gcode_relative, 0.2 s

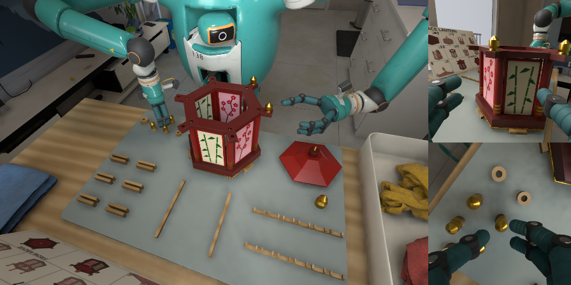R 340 -119 853, 0 0 -100, 70 71 0, 23, tips 0 -20 145, 12 19 147, -12 20 147. L 302 296 935, 50 -86 0, -86 -50 0, 89, tips 0 54 145, 12 -53 146, -12 -53 147. Base. Camera 796 265 1340, -62 -27 -74, -33 94 -7

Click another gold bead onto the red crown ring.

T1 G91 G1 X0.2 Y0.3 Z-7.2 A0.0 B0.0 C0.0 S22.2
T2 G91 G1 X0.0 Y0.0 Z0.0 A0.0 B0.0 C0.0 S89.5
